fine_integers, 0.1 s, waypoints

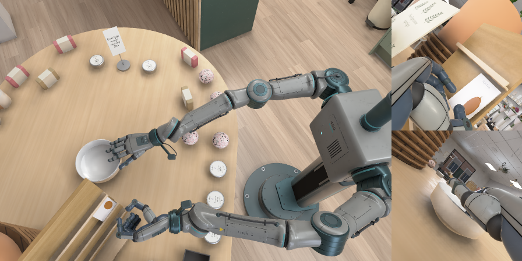R 875 -82 26, 54 6 -84, 84 11 54, 0, tips 65 96 80, 23 118 112, 5 93 116, -14 119 113, -35 108 94. L 860 159 249, 75 -66 0, -65 -74 -14, 8, tips 17 -29 104, 18 -66 105, 6 -36 87, -9 -31 78, -19 -32 71. Camera 680 315 1037, -7 -42 -90, -99 16 0
87478,-8231,2624,17859,20254,5864,0,6460,9601,7996,2289,11760,11241,452,9261,11585,-1379,11942,11270,-3492,10767,9413,86003,15881,24932,17925,-8204,18911,752,1737,-2871,10375,1783,-6636,10529,622,-3609,8672,-902,-3099,7812,-1879,-3192,7073

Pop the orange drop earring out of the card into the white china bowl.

85917,-8080,2050,18166,20556,5009,0,6383,9537,8051,2285,11784,11244,448,9236,11590,-1365,11838,11305,-3506,10801,9433,85989,15971,24949,17913,-8242,18945,736,1719,-2864,10335,1734,-6600,10543,615,-3621,8716,-830,-3071,7804,-1774,-3217,7087
